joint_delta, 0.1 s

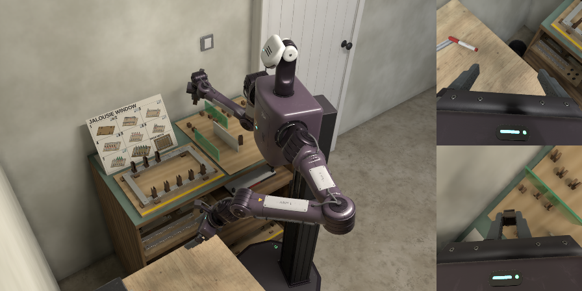R joints -6 21 52 100 32 -89 30, 259 -711 198, 2 -49 -87, -93 30 -19, 23. L joints 117 92 -127 128 -42 -9 90, 473 273 266, 56 -32 -77, -50 -87 0, 110. Torso joints 890. Base. Camera 599 1207 1425, -18 -76 -63, -97 25 -2

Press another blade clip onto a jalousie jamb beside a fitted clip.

R500583381486577416648477 B500500500
